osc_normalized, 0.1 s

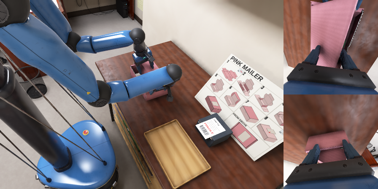R 539 -128 83, 1 42 -91, -100 3 0, 75. L 534 11 124, 25 -1 -97, -97 3 -25, 66. Base. Camera 172 -641 764, 30 58 -76, 90 -43 3

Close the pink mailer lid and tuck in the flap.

[0.000, 0.000, 0.000, 0.000, 0.000, 0.000, -0.59, -0.012, -0.001, -0.037, 0.000, 0.000, 0.000, -0.40, 0.000, 0.000, 0.000]
